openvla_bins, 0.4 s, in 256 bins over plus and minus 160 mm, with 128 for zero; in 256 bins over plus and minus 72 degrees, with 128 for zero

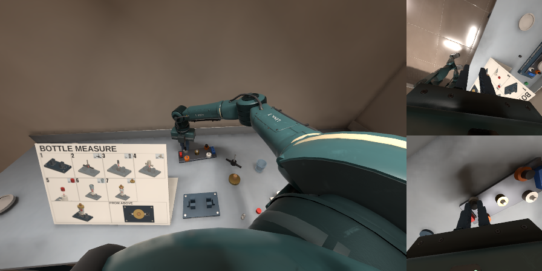R -96 64 726, 1 75 66, 99 9 -12, 15. L -560 159 172, 0 76 65, -22 -64 74, 24. Base. Head -35 41. Camera 569, 0 -75 -66

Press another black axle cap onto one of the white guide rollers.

129 128 128 129 128 128 69 128 128 128 128 128 128 55 128 128 128 128 128
